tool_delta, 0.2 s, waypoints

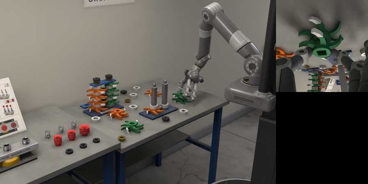R 306 841 2231, -50 84 -21, 34 -3 -94, 41, tips 0 -34 175, 30 106 171, 0 30 177, -30 107 171. Base. Camera 903, 0 35 94, 100 -1 0

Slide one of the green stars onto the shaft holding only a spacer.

R477502466499500499483t500508498i500494503m500489497r500494503 B500500500
